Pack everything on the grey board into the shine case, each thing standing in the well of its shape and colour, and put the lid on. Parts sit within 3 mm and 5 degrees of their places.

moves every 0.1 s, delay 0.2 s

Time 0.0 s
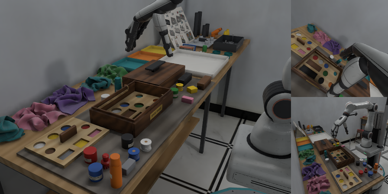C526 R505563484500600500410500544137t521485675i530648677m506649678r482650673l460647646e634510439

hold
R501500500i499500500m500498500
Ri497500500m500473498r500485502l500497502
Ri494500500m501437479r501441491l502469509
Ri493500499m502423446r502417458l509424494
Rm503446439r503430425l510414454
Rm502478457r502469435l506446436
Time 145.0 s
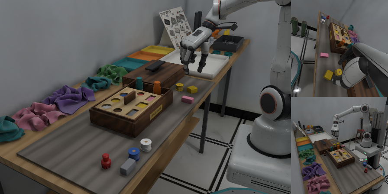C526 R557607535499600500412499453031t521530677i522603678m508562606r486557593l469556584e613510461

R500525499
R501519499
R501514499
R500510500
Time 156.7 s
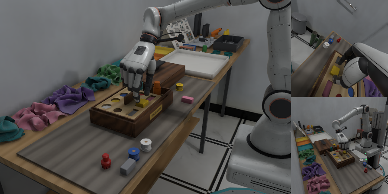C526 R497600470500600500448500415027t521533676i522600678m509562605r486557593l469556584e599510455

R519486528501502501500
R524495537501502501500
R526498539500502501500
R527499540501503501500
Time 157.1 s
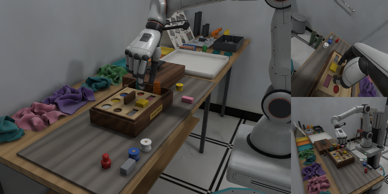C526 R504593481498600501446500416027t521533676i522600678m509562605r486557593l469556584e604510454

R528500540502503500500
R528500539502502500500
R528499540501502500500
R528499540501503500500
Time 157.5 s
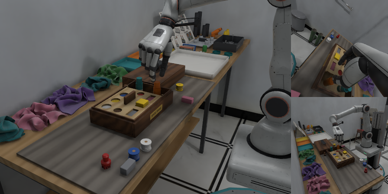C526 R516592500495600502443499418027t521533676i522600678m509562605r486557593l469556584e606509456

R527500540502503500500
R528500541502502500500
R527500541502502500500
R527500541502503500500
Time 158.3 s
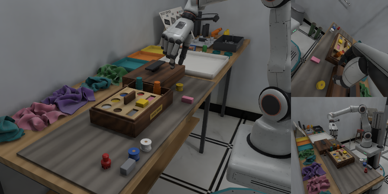C526 R538592533492599506437499423027t521533676i522600678m509562605r486557593l469556584e607512467

R508530512
R503533503
R502533500
R501531499
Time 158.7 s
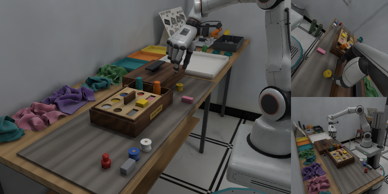C526 R542606540492600506436500423027t521533676i522600678m509562605r486557593l469556584e606514473

R501527499
R500522499
R500516499
R501511499
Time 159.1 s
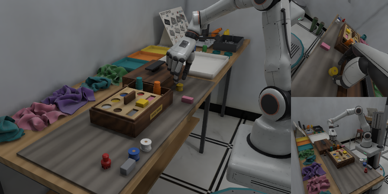C526 R542618540492600506436500423027t521533676i522600678m509562605r486557593l469556584e604515476

R501509499
R501506500
hold
hold
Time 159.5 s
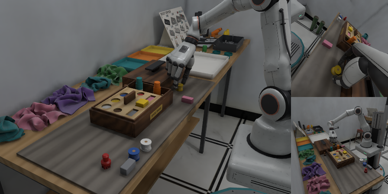C526 R542621540492599507436500423027t521533676i522600678m509562605r486557593l469556584e604516478

R500499499
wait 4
R500499499
hold
hold
hold
R501500500t501502500i500498500l501500500
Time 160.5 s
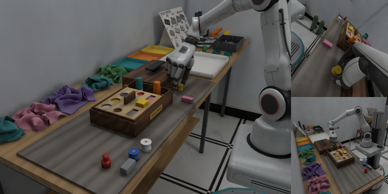C526 R542621540492599507436500423027t521533676i522600678m509562605r486557593l469556584e604515477

R502500501t501505499i501494499m500500497r500500497l501500498
Rt500504500i499495500m500500501r500499500l501500501
Rt500503500r500500501l500500501
Ri499497501r500500502
Rt500503500i500495500
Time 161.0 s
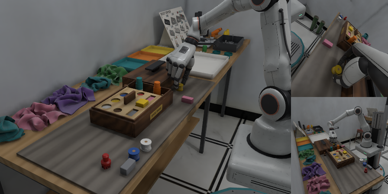C526 R542621540492599507436500423020t521537676i521596678m509562605r486557593l470556584e604516478

Ri501494500
Rt500499500
Rt500502500i500495499m500500499r500500499l500500499
Rt501507499i501492498m500500495r500500496l501500496
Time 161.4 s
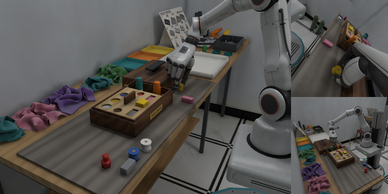C526 R542621540492599507436500423018t522538676i522592679m509562606r486557594l470556585e604516478

hold
Rt501509498i501492498m500500495r500500496l501501496
Rm500500495r500500496l501501496
Rr500500496
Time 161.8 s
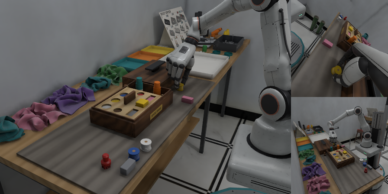C526 R542621540492599507436500423017t522538676i522591678m509562600r486557589l470556580e604516478

Rm500500496r500501496l500501497
Rm500500496r500501496l500501497
hold
R500496499m500500496r500501496l500501497
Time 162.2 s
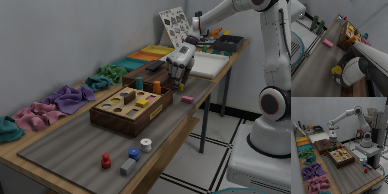C526 R542621540492599507436500423017t522539676i522591678m510562594r486558584l470558576e604516478

R500491499m500500496l500501497
R501484499
R501477500m500502498r499502498l500501499
R500469500
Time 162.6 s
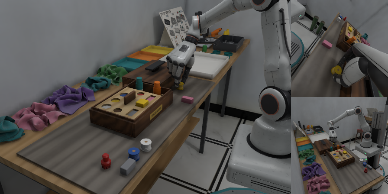C526 R542618540492599507436500423017t522539676i522591678m510562590r486558581l469559573e604515476

R500463500
R499458499
R496455497
R486461488
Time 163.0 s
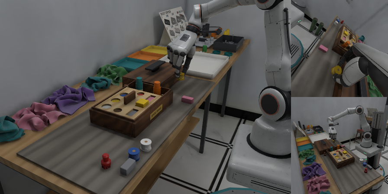C526 R542602540492599507436500423018t522539676i522591678m510564589r486560580l469560572e606513472

R476472478
R468486471500499500500
R465495469
R464499468499499500500
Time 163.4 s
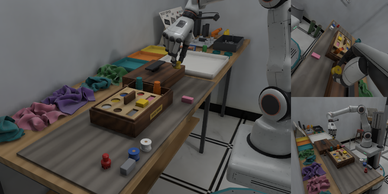C526 R531590530492599508436501423018t522539676i522591678m510564589r486560580l469560572e606512467

R464500468499498501500
R464501468
R464500468
R464499469500499501500
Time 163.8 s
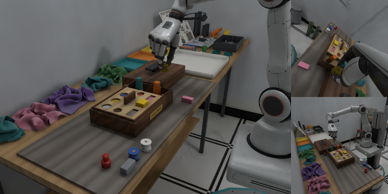C526 R517590518493600507438501422018t522539676i522591678m510564589r486560580l469560572e603511463

R464499469
R465500469500499502500
R464501469
R463501468499499502500
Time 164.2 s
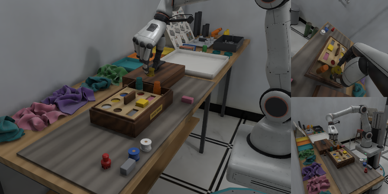C526 R501590505493600507439501421018t522539676i522591678m510564589r486560580l469560572e599512462

R463500468
R464500468500499502500
R465500469500499502500
R466501470
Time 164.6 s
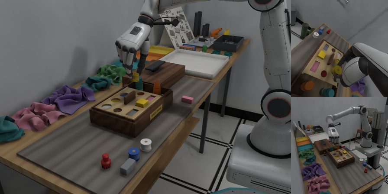C526 R485591491493600507440501420018t522539676i522591678m510564589r486560580l469560572e593513461

R469505473500499502500
R478513480
R487521488
R495524495499500501500
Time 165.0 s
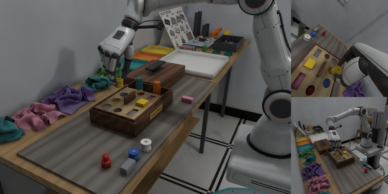C526 R472593480493599507441501419018t522539676i522591678m510564589r486560580l469560572e585516460

R499521499
R501516501
R502510501
R501504501
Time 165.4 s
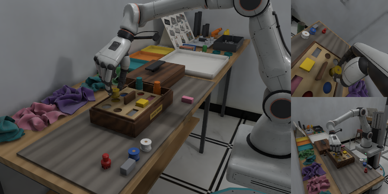C526 R470603479492600506441500419018t522539676i522591678m510564589r486560580l469560572e583517461

R501501500
hold
hold
hold
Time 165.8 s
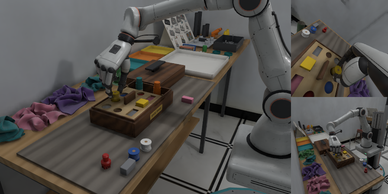C526 R470604479492599506441500419018t522539676i522591678m510564589r486560580l469560572e583517461

hold
hold
R502499500
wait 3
R501500501
R501501501
R501502500
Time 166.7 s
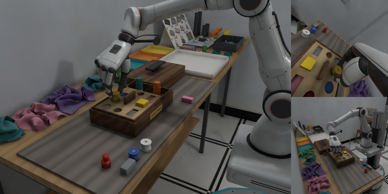C526 R470604479492599506441500419018t522539676i522591678m510564589r486560580l469560572e583517461

R501501500
R501500500
R501500500
R501501500
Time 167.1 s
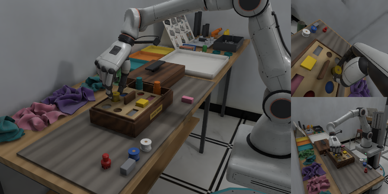C526 R470605479492599506441500419018t522539676i522591678m510564589r486560580l469560572e583517461

hold
R500500500
R501500500
R501501500
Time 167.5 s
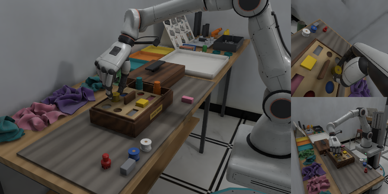C526 R470606479492599506441500419018t522539676i522591678m510564589r486560580l469560572e583517462

R501501500
R501501500
hold
R501500500
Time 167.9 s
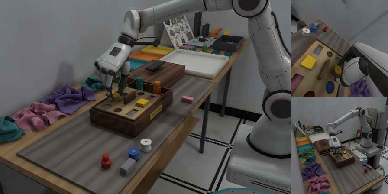C526 R470607479492599506441500419018t522539676i522591678m510564589r486560580l469560572e582517462

R501501500
hold
hold
R502499500
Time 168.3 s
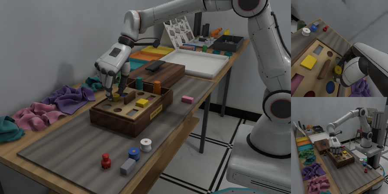C526 R470607479492599506441500419018t522539676i522591678m510564589r486560580l469560572e582517462

hold
R501500500
hold
R501499500
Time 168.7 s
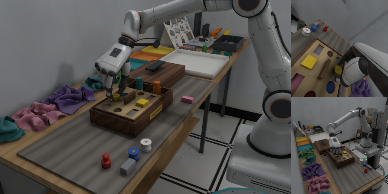C526 R470607479492599506441500419018t522539676i522591678m510564589r486560580l469560572e582517462

Rt500504499i500496499
R501499500t500499500i500499500
R501500500i500501500
Rt500499500i500502500
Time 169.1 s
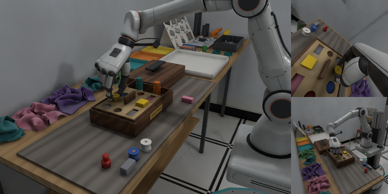C526 R470607479492599506441500419019t522538676i521592678m510564589r486560580l469560572e582517462

Rt500498500i500502500
Rt500497500i500503500
Rt500497500i500503500m500500501r500500501l500500501
Rt500499500i500504500m499501505r500497504l500500504
Rt500501500m499497510r500498509l501497507
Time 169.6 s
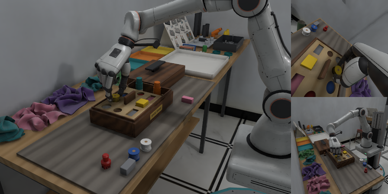C526 R470607479492599506441500419023t522535676i521595679m510564589r486560580l469560572e582517462

Rm500498506r500499506l502495506
Rm500500504r500500504l501497506
Rm500498505r500500503l501499505
Rm500498506l500501504
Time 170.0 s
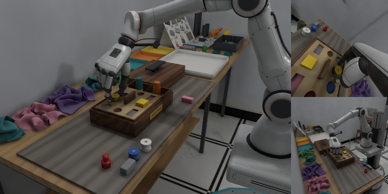C526 R470607479492599506441500419024t522535676i522599679m509562597r486558588l470555580e582517462

Rm500499505r500500503l500500502
Rr500500503l500500501
R501497500m500501502r500500503
R501493500m499501502
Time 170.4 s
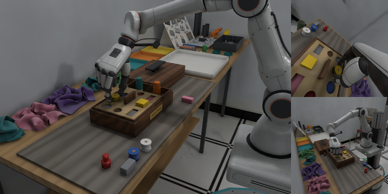C526 R470607479492599506441500419023t522535676i522599679m509561604r486557592l469555584e582517462

R501487500
R501481500
R502474501i500499499
R505469501
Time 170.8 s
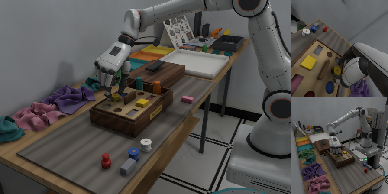C526 R470602479492599506441500419023t522535676i522599679m508561605r486557593l469555584e583517461

R515472505500499500500
R530482511499499499500
R541492515499499498500
R544498516499498498500
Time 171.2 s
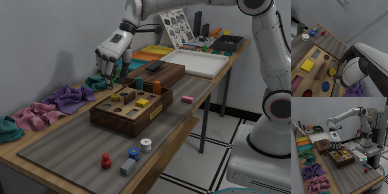C526 R477592481492599506442500419023t522536676i522598678m508562605r486557593l469555584e589514460

R546500517499498498500i500501500
R546500517499498497500t500503500i500498500m500500499r500500499l501500499
R545500517499498497500t499501500i499499500m501500500r500500501l501500500
R546501517499498496500t500501500r500499500
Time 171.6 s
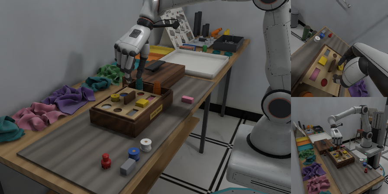C526 R493591487492600505444499417023t522536676i522598678m508562605r486557593l470555584e600511457

R547501517498499496500t500504499i500496499m500500498r500500498l500500499
R546500516498499497500t500499500i500501500m499500501r500500501l500500501
R546500517499498496500t500503500i500497500m499500499r500500499l500500499
R546500517t500505499i500495499m500500496r500500496l501501497
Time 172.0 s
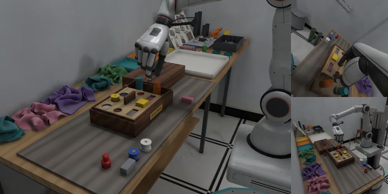C526 R513591494494600502445499416018t522539676i522595677m509561604r486557592l470555584e608509454

R545501517499498496500r500500496
R545501516499498496500t500498500i500502500m500501503r500500502l500500502
R541507515499498496500i499504501m500500503r500500503l500500503
R536516512t500495501m500500503r500500503
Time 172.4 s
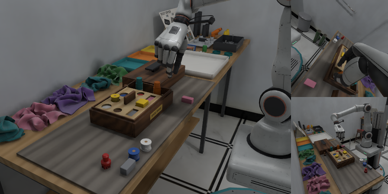C526 R533591501496600501448499415012t522543675i522591677m509561600r486557590l470556581e613508452

R526525509499499497500m500500502l500500501
R513531504r500500501
R505535502
R501534500
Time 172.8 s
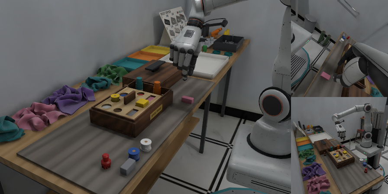C526 R546601506499600500449499414020t521538676i521596678m509561605r486557593l470556585e613508453

R501531500
R500527500
R500521500
R501515500
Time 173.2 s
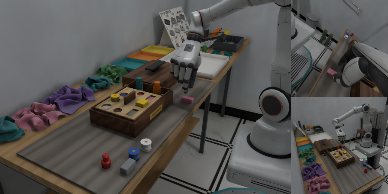C526 R547614506500600500449500414020t521538676i521596678m509561606r486557594l470556585e610509458

R501512500
R501510500
R501506500
hold
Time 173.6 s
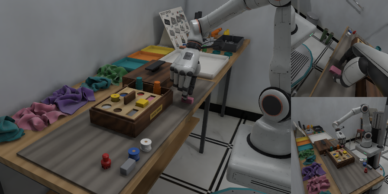C526 R546621506500600500449500414020t521538676i521596678m509561606r486557594l470556585e609510460

hold
hold
R500501499t500499500i500501500
R500502499t500503500i500497500m500500498r500500499l500500499
R500502500t500501500i500499500m500501500r499500500l501500500
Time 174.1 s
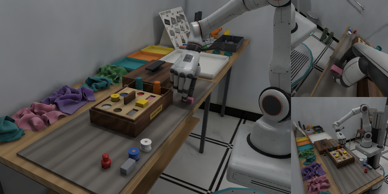C526 R547622507500600500449500414020t521538676i521596678m509561606r486557594l470556585e609510460

Rt500504500i500496500r500500501
Rt500503500i500496500r500500501
hold
Rt500503500i500496500
